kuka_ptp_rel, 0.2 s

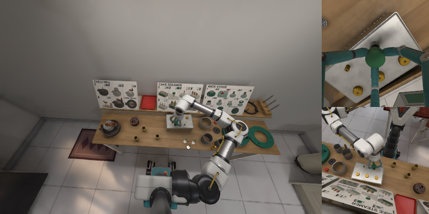R joints 90 44 -87 105 -93 90 -143, 491 -120 166, 6 1 -100, 91 41 5, 29, tips 0 -20 198, 17 11 199, -19 10 199. Torso joints 366. Base. Camera 72 -4 1078, 54 3 -84, 5 -100 0

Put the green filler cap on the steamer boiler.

PTP_REL {A1 -0.48, A2 -0.05, A3 -0.21, A4 -0.23, A5 -0.23, A6 -0.32, A7 -0.21}
GRIP(14.0)
